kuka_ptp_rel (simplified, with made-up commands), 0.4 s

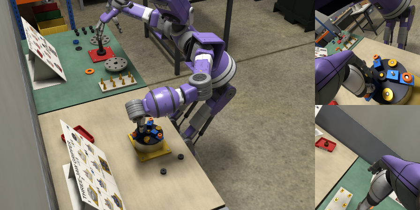R joints 133 49 -53 125 -94 113 -109, 421 -156 332, 0 0 -100, 100 0 0, 96, tips 15 -12 123, 21 106 124, 4 106 125, -13 107 122. L joints 135 62 -110 71 134 -95 -105, 480 357 122, 0 0 -100, 37 93 0, 16, tips 17 -31 124, 24 -59 125, 5 -64 126, -10 -43 55. Torso joints 363. Base. Camera 888 1446 1211, -32 -70 -64, -90 43 -2

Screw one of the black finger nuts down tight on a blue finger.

R: PTP_REL {A1 0.17, A2 0.02, A3 0.15, A4 -0.06, A5 0.16, A6 0.12, A7 -0.04}
L: PTP_REL {A1 0.67, A2 -11.64, A3 -3.59, A4 -3.24, A5 -12.79, A6 -16.73, A7 -40.94}
L: GRIP(1.1)
L: SET_middle({middle_x 0.0, middle_y 1.4, middle_z -0.7})
SET_torso({t1 -1.1})
